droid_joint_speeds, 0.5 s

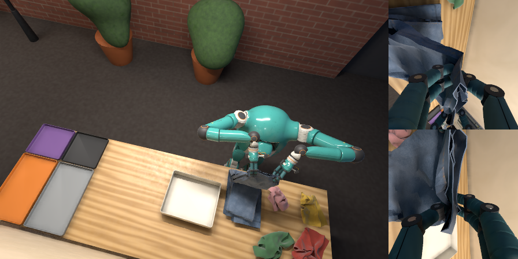R joints 102 69 -48 135 -98 88 -93, 403 -95 1217, 67 25 -69, 72 -1 69, 1, tips 0 -11 145, 12 7 147, -12 7 147. L joints 128 71 -83 135 -99 60 94, 404 44 1208, 64 -38 -67, 72 0 69, 0, tips 0 12 146, 12 -6 147, -12 -5 147. Torso joints 485. Base. Camera 894 -421 2483, -48 -7 -87, -23 97 5

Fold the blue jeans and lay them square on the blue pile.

[-0.02, -0.01, -0.02, -0.01, -0.02, -0.01, -0.01, 1.00, 0.000, 0.000, 0.000, 0.000, 0.000, 0.000, 0.000, 0.000, 0.000, -0.02, 0.00, -0.01, -0.01, -0.01, -0.01, -0.01, 1.00, 0.000, 0.000, 0.000, 0.000, 0.000, 0.000, 0.000, 0.000, 0.000, 0.000, 0.000, 0.000, 0.000]
